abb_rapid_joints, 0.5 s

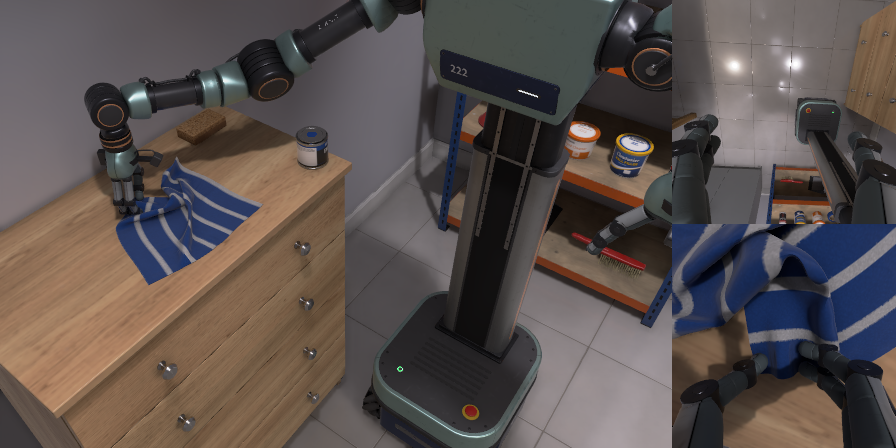R joints 44 37 46 26 -95 -60, 555 -576 18, 1 0 -100, 82 58 1, 31, tips 0 -25 146, 12 23 147, -12 23 147. L joints -7 141 118 -45 61 -70, 411 362 287, 0 0 -100, 0 -100 0, 126, tips 0 75 145, 12 -74 147, -12 -74 147. Torso joints 811. Camera 1059 356 854, -58 -45 -68, -60 80 -1
T_ROB_R: MoveAbsJ [43.9,37.2,46.0,26.5,-95.2,-60.1], vmax, fine, tool0;
T_ROB_R: g_MoveTo 30.8;
T_ROB_R: Set_thumb [0.0,-25.1,145.6];
T_ROB_R: Set_index [11.5,22.9,146.7];
T_ROB_R: Set_middle [-11.5,22.6,146.6];
T_ROB_L: MoveAbsJ [-7.3,141.1,118.3,-45.2,61.5,-70.1], vmax, fine, tool0;
T_ROB_L: g_MoveTo 126.1;
T_ROB_L: Set_thumb [0.0,75.2,145.4];
T_ROB_L: Set_index [11.5,-74.1,146.5];
T_ROB_L: Set_middle [-11.5,-74.1,146.5];
Set_torso [811.3];

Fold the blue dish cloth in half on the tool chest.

T_ROB_R: MoveAbsJ [44.6,36.6,44.6,26.1,-94.4,-60.4], vmax, fine, tool0;
T_ROB_R: g_MoveTo 13.6;
T_ROB_R: Set_thumb [0.0,-16.3,145.4];
T_ROB_R: Set_index [11.5,13.6,146.8];
T_ROB_R: Set_middle [-11.5,13.4,146.6];
T_ROB_L: MoveAbsJ [-7.5,141.5,118.2,-44.8,61.3,-70.4], vmax, fine, tool0;
